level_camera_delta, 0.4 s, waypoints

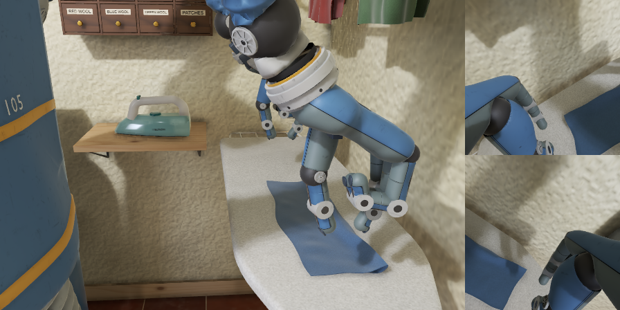R 175 279 486, 0 100 0, 99 0 10, 14, tips 26 47 198, 29 103 200, 11 70 120, -18 64 107. L 139 280 963, 0 100 0, -99 0 -11, 14, tips 27 -46 198, 31 -102 200, 8 -70 120, -18 -65 107. Camera 1299, 0 34 94, 100 -1 0

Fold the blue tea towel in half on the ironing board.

done
